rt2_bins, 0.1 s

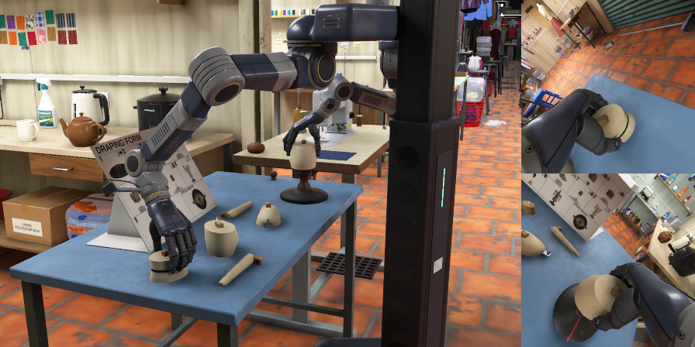R 355 -96 157, 1 0 -100, 83 56 0, 79, tips 15 1 125, 21 95 126, 4 95 125, -13 92 122, -27 93 108. L 185 583 33, 0 0 -100, 99 -12 0, 52, tips 15 -12 124, 21 -79 125, 4 -79 126, -13 -75 121, -28 -74 109. Base. Camera -770 1260 520, 68 -70 -24, -72 -70 -1

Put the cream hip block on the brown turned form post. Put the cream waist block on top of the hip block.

0 128 127 128 128 128 128 83 128 128 128 128 128 128 128 128 128 128 128 128 128 128 128 128 128 128 128 128 128 156 128 128 128 128 128 128 128 128 128 128 128 128 128 128 128 128 128 128
